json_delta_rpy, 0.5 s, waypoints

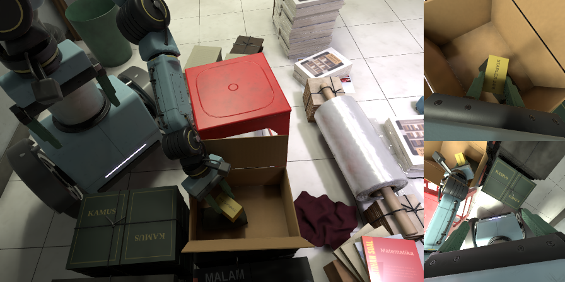R 381 -41 652, 0 0 -100, 0 -100 0, 110. L 562 87 323, 53 1 -85, 2 -100 0, 39. Camera 767 -70 979, -46 35 -82, 72 69 -11

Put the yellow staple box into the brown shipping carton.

{"right": {"position": {"x": 0.0, "y": 0.1, "z": 0.0}}, "left": {"position": {"x": 1.1, "y": -2.4, "z": -3.6}, "rotation": {"roll": 0.0, "pitch": -0.1, "yaw": 0.1}, "grip": 0.49}}
